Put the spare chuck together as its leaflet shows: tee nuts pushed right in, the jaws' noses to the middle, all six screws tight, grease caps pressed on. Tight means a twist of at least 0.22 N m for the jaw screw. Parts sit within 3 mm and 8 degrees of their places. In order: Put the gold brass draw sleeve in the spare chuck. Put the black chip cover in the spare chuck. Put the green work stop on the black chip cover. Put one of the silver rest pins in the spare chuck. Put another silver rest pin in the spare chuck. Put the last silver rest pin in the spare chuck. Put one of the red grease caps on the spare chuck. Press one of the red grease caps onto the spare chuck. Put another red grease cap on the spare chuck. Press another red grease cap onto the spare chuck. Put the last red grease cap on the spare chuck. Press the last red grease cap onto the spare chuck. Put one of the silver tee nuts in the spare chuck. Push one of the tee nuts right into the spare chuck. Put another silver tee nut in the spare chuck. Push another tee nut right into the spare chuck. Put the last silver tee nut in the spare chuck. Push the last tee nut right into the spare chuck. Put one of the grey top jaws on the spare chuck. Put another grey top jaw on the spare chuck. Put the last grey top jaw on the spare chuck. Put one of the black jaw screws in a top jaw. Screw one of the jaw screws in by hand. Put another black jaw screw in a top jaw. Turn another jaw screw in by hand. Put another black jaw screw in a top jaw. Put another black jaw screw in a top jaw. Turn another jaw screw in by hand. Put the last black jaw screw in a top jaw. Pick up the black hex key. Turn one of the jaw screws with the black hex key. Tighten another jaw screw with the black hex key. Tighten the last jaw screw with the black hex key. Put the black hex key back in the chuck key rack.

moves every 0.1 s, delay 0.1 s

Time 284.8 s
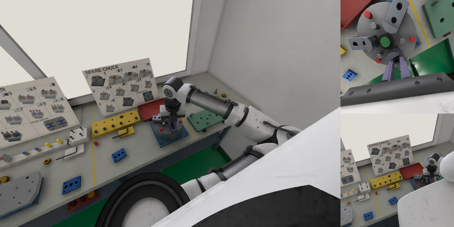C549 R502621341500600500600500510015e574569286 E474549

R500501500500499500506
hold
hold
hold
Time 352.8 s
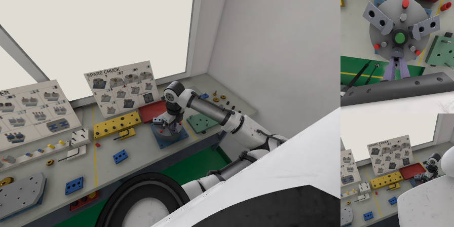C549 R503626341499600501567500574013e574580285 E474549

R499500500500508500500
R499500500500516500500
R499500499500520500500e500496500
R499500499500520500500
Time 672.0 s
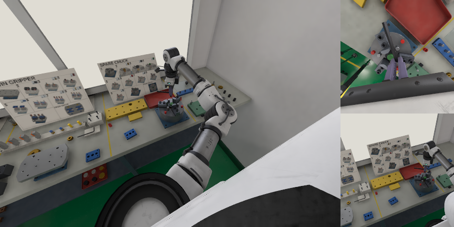C549 R501615396499600500510500600007e546581321 E474549

R505500501500480500500
R504500501500481500500
R504500502500481500500
R504500502500481500500
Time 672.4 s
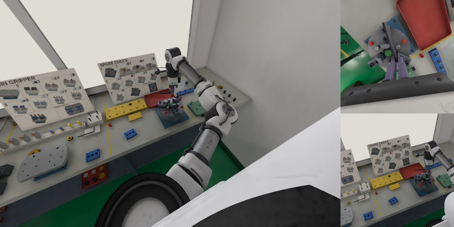C549 R503615396499600500485500599007e547580321 E474549

R504500502500481500500
R504500501500481500500
R504500501500480500500
R504500501500480500500
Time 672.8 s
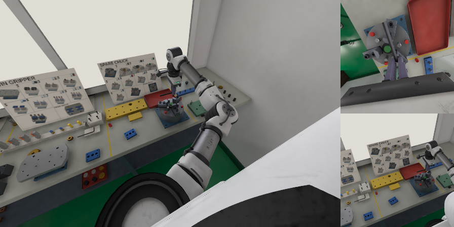C549 R505615397499600499457500590007e547580321 E474549

R504500502500481500500
R503500502500481500500
R503500501500481500500
R503500501500481500500
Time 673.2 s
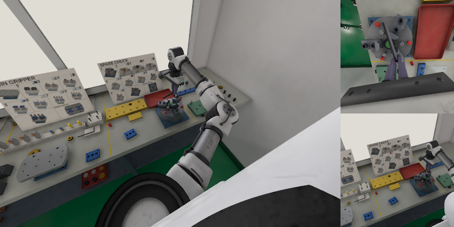C549 R506615397499600499433500575007e547580321 E474549

R503500501500481500500
R502500501500481500500
R502500501500481500500
R502500501500480500500
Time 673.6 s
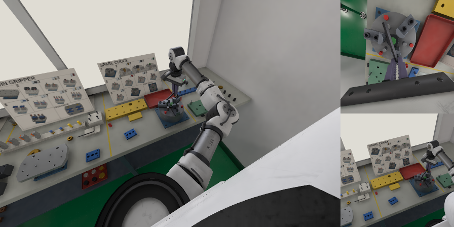C549 R508615398500600499415500553007e547580321 E474549

R502500500500480500500
R502500500500481500500
R502500500500481500500
R501500501500481500500
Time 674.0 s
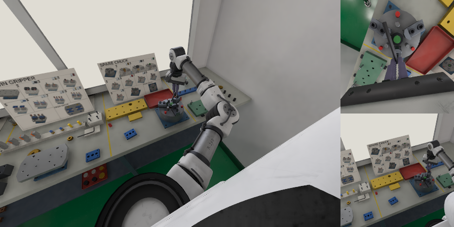C549 R509615398500600499403500523007e547580320 E474549

R501500501500481500500
R500501500500481500500
R501503500500482500500
R500504500500488500500
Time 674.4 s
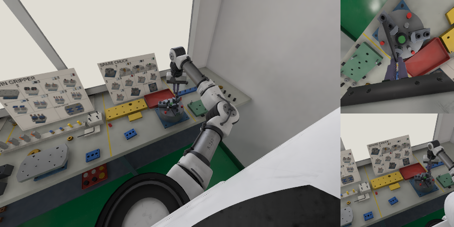C549 R509615398500600499400500496007e547580320 E474549

R500503500
hold
hold
hold
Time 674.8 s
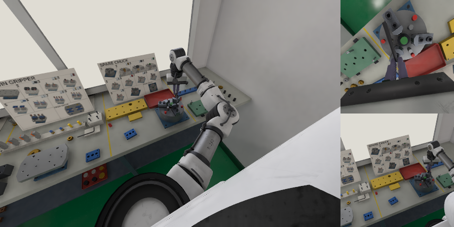C549 R509616398500600499400500492007e547580320 E474549

R500502500500497500500
R501504501500494500500
R501506501500492500500
R500505501500492500500
R499504500500494500500
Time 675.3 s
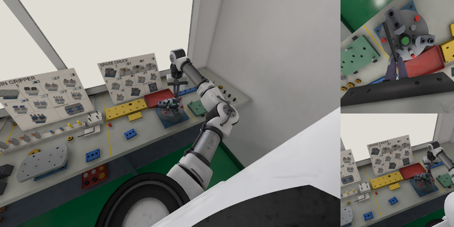C549 R510618398501600499401500483007e547581320 E474549

R499503500500498500500
R500503500500503500500
R500502500500506500500
R500502500500508500500
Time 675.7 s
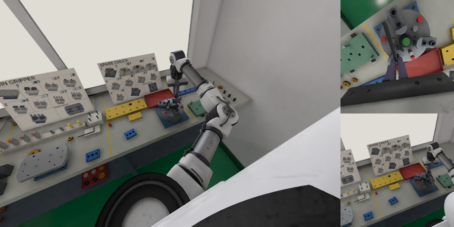C549 R509619398501600499402500483007e547582320 E474549

R500502500500508500500
R500502500500506500500
hold
hold
